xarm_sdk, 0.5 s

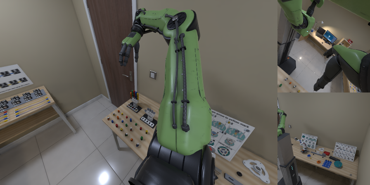R 414 -441 649, 3 17 -98, -6 98 17, 96, tips 15 -12 123, 24 105 124, 6 106 126, -10 40 66. Base. Head -55 38. Camera 103 -71 821, 45 -65 -62, -82 -57 0
arm.set_servo_cartesian([414.0, -440.7, 649.1, 170.3, 2.1, -176.8])
arm.set_gripper_position(850)
arm.move_thumb(14.8, -12.0, 122.8)
arm.move_index(23.9, 105.5, 124.4)
arm.move_middle(6.4, 106.4, 125.7)
arm.move_ring(-9.9, 40.3, 65.7)
base.move(0.0, 0.0, 0.0)
head.move(-55.0, 38.0)

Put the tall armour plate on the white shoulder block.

arm.set_servo_cartesian([410.7, -441.3, 650.4, 170.3, 2.3, -176.8])
arm.move_thumb(15.5, -12.7, 123.4)
arm.move_index(23.3, 106.3, 123.7)
arm.move_middle(6.4, 106.6, 125.7)
arm.move_ring(-9.9, 40.7, 65.2)
base.move(0.1, 0.0, -3.7)
head.move(-54.9, 38.0)
